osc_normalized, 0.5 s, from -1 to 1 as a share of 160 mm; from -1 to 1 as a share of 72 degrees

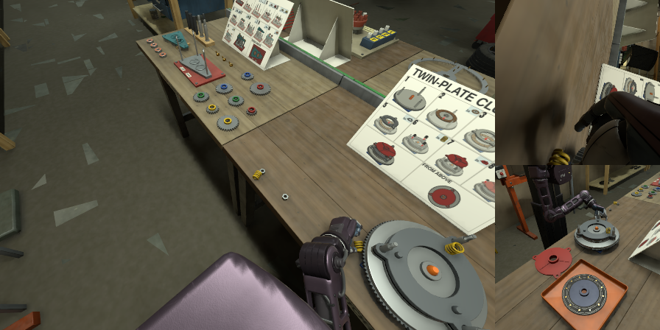R 406 -11 877, 49 -57 -65, 76 66 -1, 28, tips 13 11 104, 13 68 106, 5 36 62, -8 34 55, -18 33 50. Base. Head 50 55. Camera 96 54 1430, 37 44 -82, 77 -64 0

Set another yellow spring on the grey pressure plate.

[-0.018, -0.020, -0.035, 0.001, 0.003, -0.051, 0.29, 0.000, 0.000, 0.000, 0.000, 0.000, 0.000, 0.000, 0.000, 0.000, 0.000, 0.000, 0.000, 0.000, 0.000, 0.000, 0.000, 0.000, 0.000, 0.000, 0.000]
